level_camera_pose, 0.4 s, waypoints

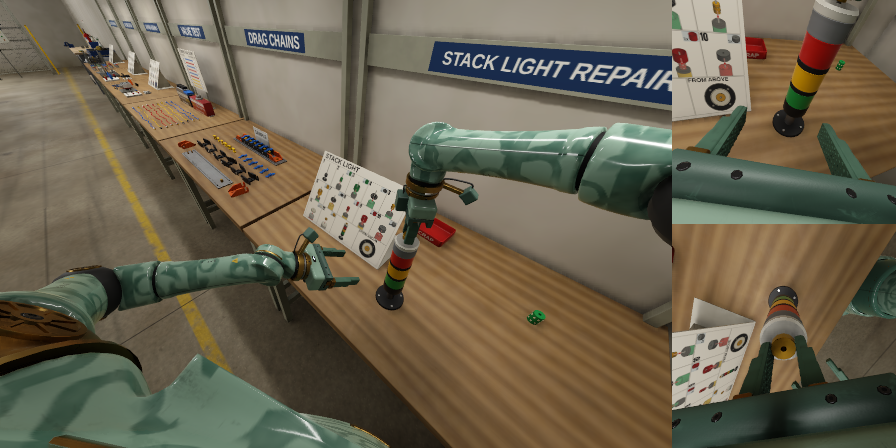R 172 378 372, 1 100 -1, -15 -1 -99, 26. L 29 487 359, 85 43 31, 34 0 -94, 84. Base. Camera 670, 0 68 73, 100 0 0
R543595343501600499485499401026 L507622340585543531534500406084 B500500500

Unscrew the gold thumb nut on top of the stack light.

R543594343501600500497500400000
